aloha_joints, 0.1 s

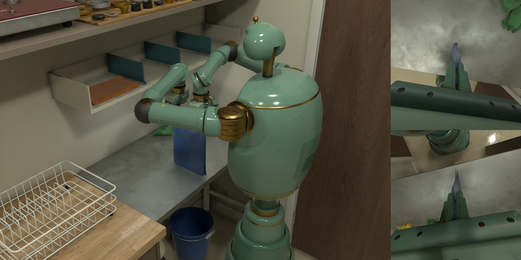R joints 111 0 -95 106 137 -100 135, 298 64 1138, 0 -4 -100, 0 100 -4, 5. L joints 93 25 -80 105 125 -118 -61, 446 64 1144, 14 -4 -99, 0 -100 4, 4. Torso joints 417. Base. Camera -592 1252 1919, 54 -69 -48, -79 -61 -1
[1.632, 0.430, -1.395, 1.826, 2.175, -2.067, -1.062, 0.04, 1.931, -0.006, -1.656, 1.852, 2.384, -1.747, 2.364, 0.05, 0.417, 0.000, 0.000, 0.000]

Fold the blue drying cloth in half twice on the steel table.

[1.587, 0.477, -1.375, 1.857, 2.146, -2.060, -1.087, 0.01, 1.911, -0.058, -1.672, 1.805, 2.363, -1.743, 2.365, 0.04, 0.416, 0.000, 0.000, 0.000]
